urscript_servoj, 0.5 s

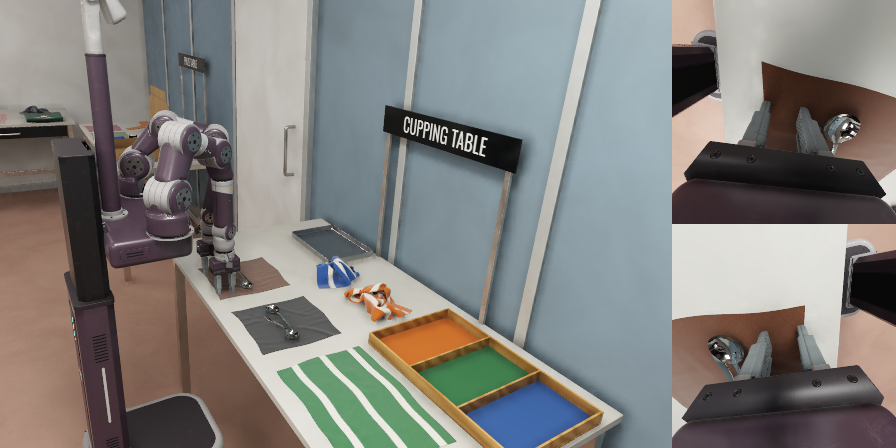R joints -33 22 79 77 2 1 -59, 268 -52 13, 0 0 -100, -100 0 0, 38. L joints -20 39 53 100 1 -12 -71, 278 109 13, 0 0 -100, 100 -1 0, 38. Torso joints 802. Base. Camera -288 -1559 885, 52 78 -36, 84 -53 6
servoj([-0.5797, 0.3890, 1.3802, 1.3519, 0.0338, 0.0230, -1.0223]) # right
rq_move(152) # right
servoj([-0.3542, 0.6756, 0.9303, 1.7520, 0.0193, -0.2138, -1.2414]) # left
rq_move(151) # left
set_torso([0.802])
set_base([0.000, 0.000, 0.0000])

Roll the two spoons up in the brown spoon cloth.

servoj([-0.5709, 0.3924, 1.3842, 1.3281, 0.0308, 0.0404, -1.0292]) # right
rq_move(199) # right
servoj([-0.3471, 0.6801, 0.9202, 1.7485, 0.0238, -0.2105, -1.2538]) # left
rq_move(200) # left
set_torso([0.800])
set_base([0.000, 0.000, 0.0004])
